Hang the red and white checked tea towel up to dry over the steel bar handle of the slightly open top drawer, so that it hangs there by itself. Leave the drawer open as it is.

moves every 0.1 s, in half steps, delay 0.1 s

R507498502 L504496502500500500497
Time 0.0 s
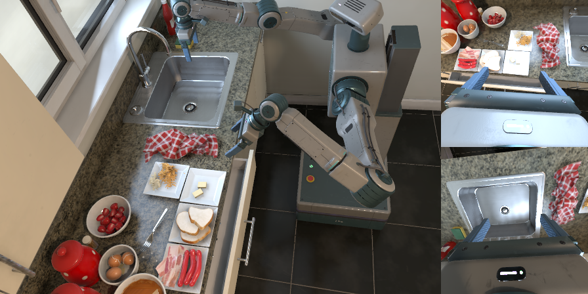C553 R433741558500600500480500402110e516719575 L471741431431573502517513598110e574737378

L498510504
L488530508497502500491
R505500503 L476554513497506500500
Re502498499 L465574517497506500485e415620494
L460586527497508500500e415622500
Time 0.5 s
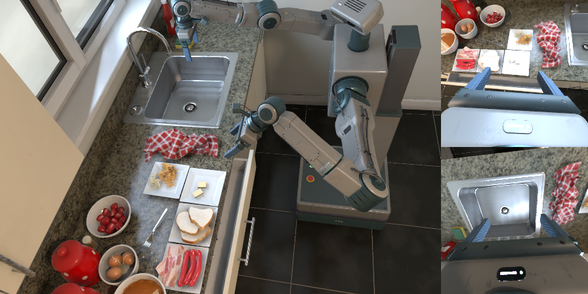C553 R433741558500600500480500402110e515720575 L469746432432573503518514597095e570742377

L456596535497506500493e439590503
L460600543498506501500e427616516
L462600551e407660533
L465600563503504503493e390696556
Re502500499 L463602570504502502500
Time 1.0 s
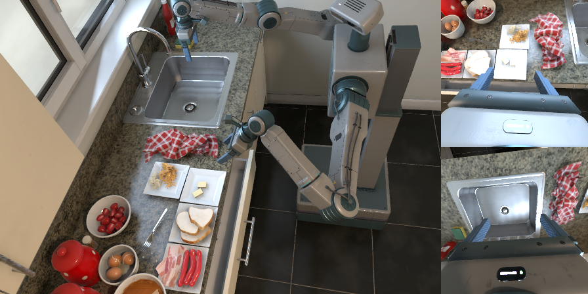C553 R433741558500600500480500402110e515719575 L459768440431572505522514596081e549775381

L468598579507500502494
L476592585508498503500
L487584588510494502494
L494576587510494502500
L500566585511492501494
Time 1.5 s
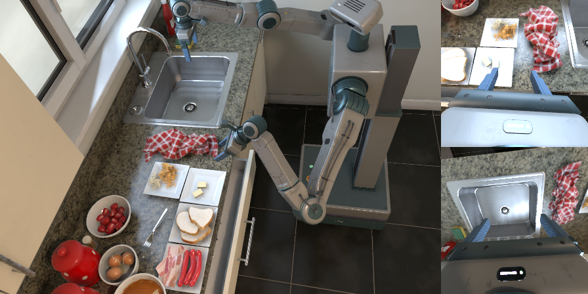C553 R433741558500600500480500402110e515720575 L454787457430571508521509597069e533810401

L503558580513492499500
L508548573513492499497
L510540563511492498500
L511528549509494498500
L508514530
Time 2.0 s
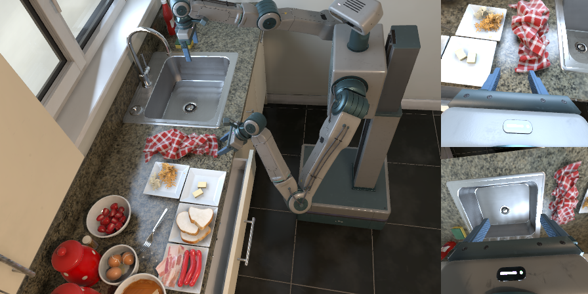C553 R433741558500600500480500402110e515720575 L454798470430571511516501599060e528830422

hold
hold
hold
hold
hold
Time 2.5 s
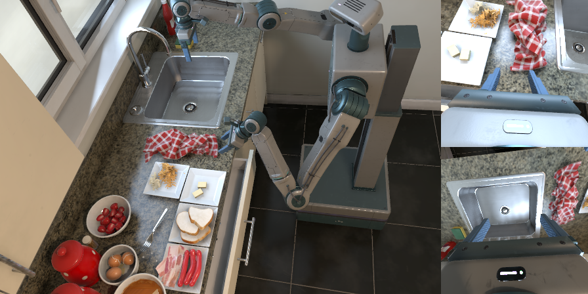C553 R433741558500600500480500402110e515720575 L455798472430571511515500599060e527832426

hold
L503496503
L503494503
Re503496500
hold
L504496502
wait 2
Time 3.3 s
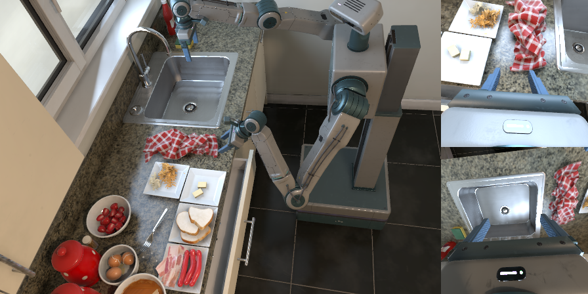C553 R433741558500600500480500402110e516719575 L455798472430571511515500599060e527832426

L497506503
L490516506
L475534511
L465548515
L459558514
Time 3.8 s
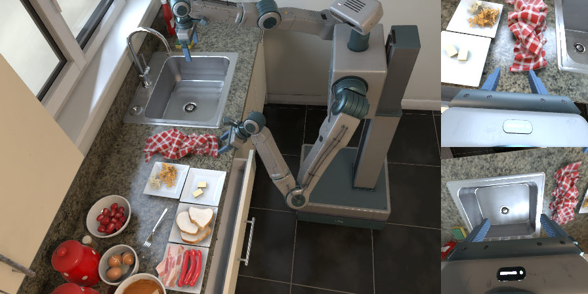C553 R433741558500600500480500402110e515719575 L453801473430571511515500599060e528834428

L464558513
L471550509
L478540506
L487528503
L491518502
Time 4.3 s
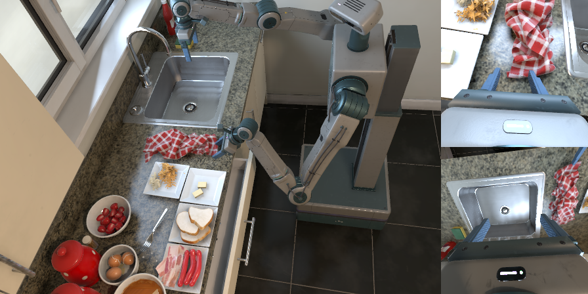C553 R433741558500600500480500402110e515719575 L446812475430571511515500599060e532841436

hold
hold
hold
hold
L504496502500500500485
L501496502
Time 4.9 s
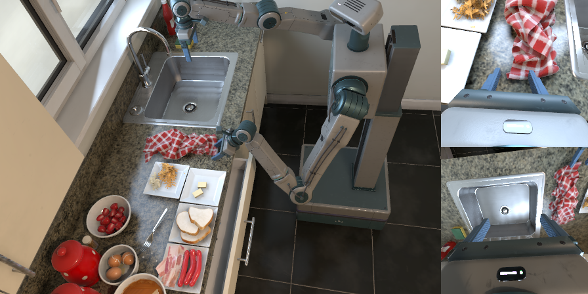C553 R433741558500600500480500402110e515719575 L445814475430571511515500599060e533843437

hold
hold
hold
hold
L504498502498500501485
L501498502
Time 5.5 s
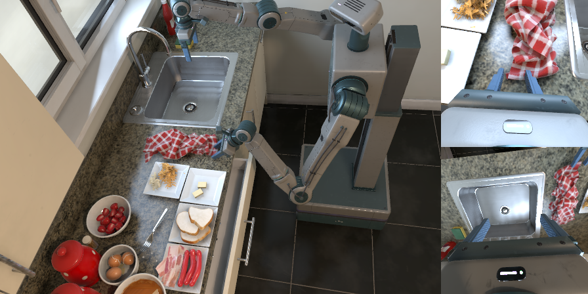C553 R433741558500600500480500402110e515719575 L444814475430571511515500599045e533843437

hold
L501496502
hold
L503496500500500500490
L501496502500500500490
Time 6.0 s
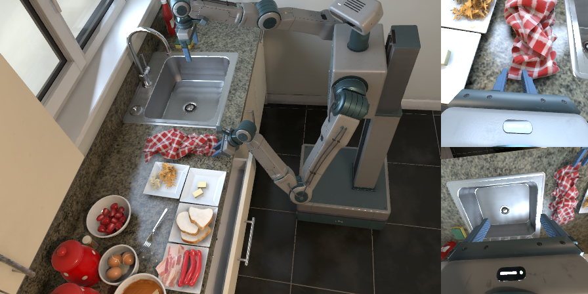C553 R433741558500600500480500402110e515720575 L444814475430571510515500599030e533843437

L501496502500500500494
hold
hold
hold
L503498500500500500493
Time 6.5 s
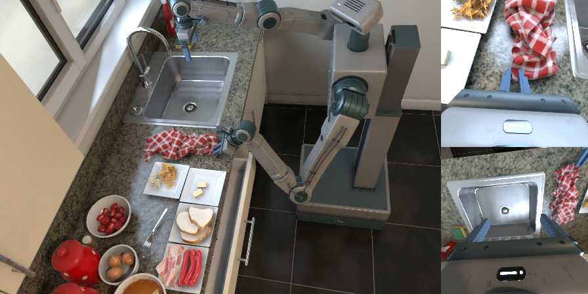C553 R433741558500600500480500402110e515720575 L444814475430571511515500599014e533843437

L501498502500500500493
L501498502500500500495
L501496502
hold
hold
hold
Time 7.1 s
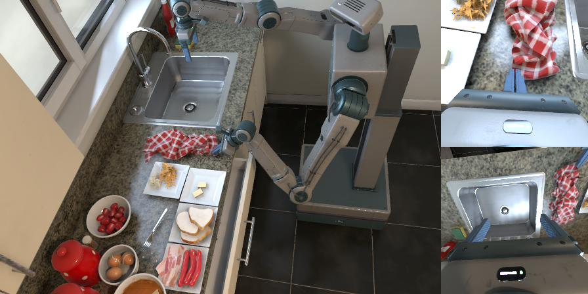C553 R433741558500600500480500402110e515720575 L444814475430571511515500599002e533843437

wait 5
R507498502
R507494502e502496499 L501492502
R507486502e500486500 L501484502e498488504
R507474502e500474500 L501472502e498478504
R508464503e498468501 L504462502e500466503
R508452503e498458501 L504450502e500456503
R508444503e496456501 L504442502e498448501
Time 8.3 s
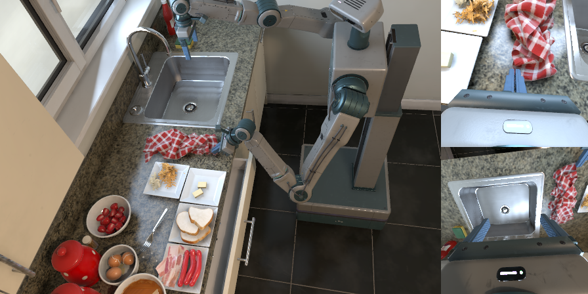C553 R433738558500600500480500402110e516716575 L444811475430571511515500599002e533840437

R507434502e494456502 L503432500e494440502
R507430502e494452502 L503426500e491438502
R505430503e497446503 L501428502e493438504
R505432503e498442501 L501430502e495438504
R505434503e498442501 L503432503e495440504
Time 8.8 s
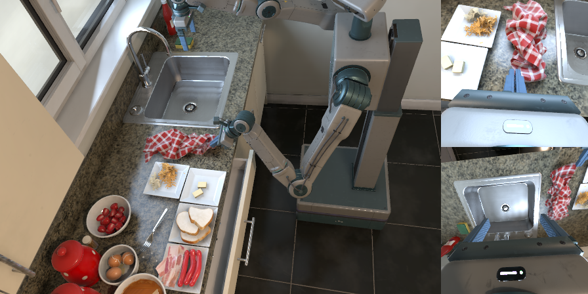C553 R433725558500600500480500402110e515705575 L444799475430571510515500599002e532828437

R507436502e498442501 L503434500e497440503
R507436502e498442501 L503434500e500440503
R507438502e498442501 L503436500e500440503
R505438503e498442501 L503436503e500440503
R505438503e498442501 L503436503e498440504
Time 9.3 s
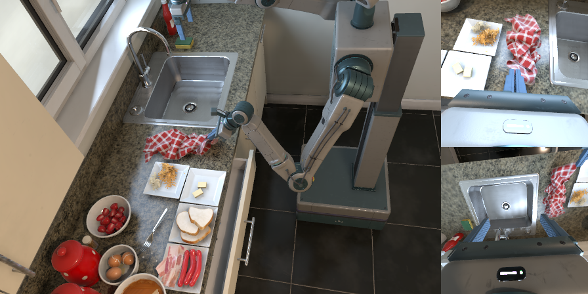C553 R433711558500600500480500402110e515690575 L444785475430571510515500599002e532813437

R505436503e498442501 L503434503e498440504
R505436503e498442501 L503434500e498440501
R507436502e498442501 L503434500e498440501
R507436502e498442501 L503434500e498440501
R507438502e498442501 L504436502e500440503
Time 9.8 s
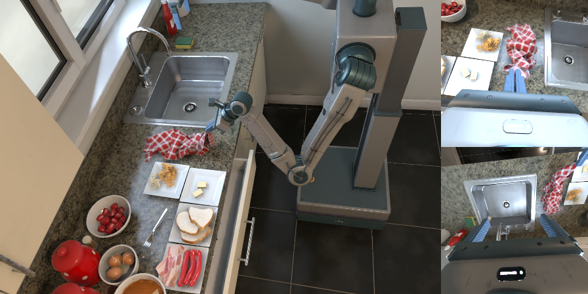C553 R433700558499600500480500402110e515680575 L444773475430571511515500599002e532803437

R507434502e498440501 L503434503e497440503
R507436505e498442501 L503434503e498440504
R507436505e498442501 L501434502e497440503
R507436505e498442501 L503434500e497440503
R507438502e498444501 L503436500e498440501
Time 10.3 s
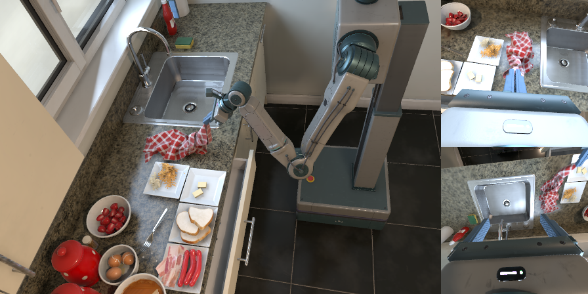C553 R433686558499600500480500402110e515665575 L444760475430571511515500599002e532788437

R507438502e498444501 L504436502e500440503
R507438502e498442501 L504434502e498440504
R507436502e498442501 L504434502e498440504
R508438503e498444501 L504436502e500440503
R508446503e498442501 L503444503e505444503
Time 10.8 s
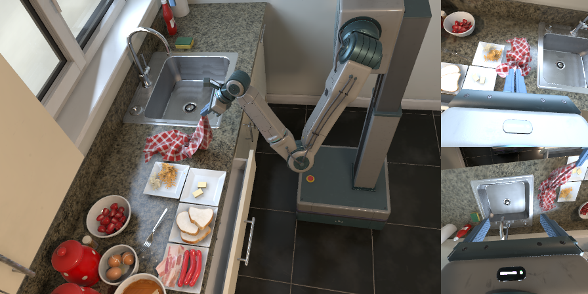C553 R433675558500600500480500402110e515655575 L444748475430571511515500599002e532778437

R508456503e502442499 L501454502e507452502
R508466503e502456499 L501464502e505464503
R508478503e500474500 L503476500e501478502
hold
hold
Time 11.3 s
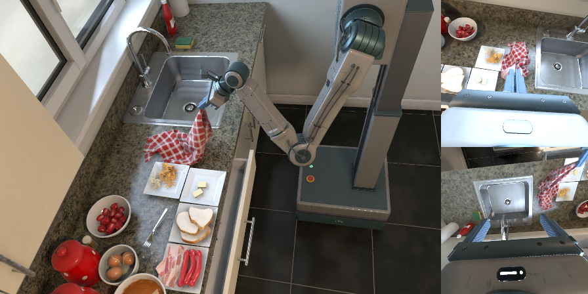C553 R433666558500600500480500402110e516644575 L444740475430571511515500599002e533769437

hold
hold
hold
hold
hold
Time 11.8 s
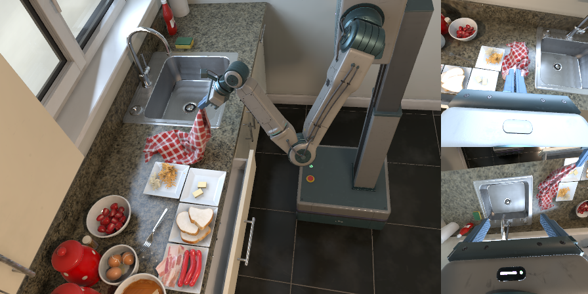C553 R432666558500600500480500402110e516644575 L444740475430571511515500599002e533768437

hold
hold
L507486502505500503500
L511476501510502505500
L521454500515506508500
L530434501518508511500
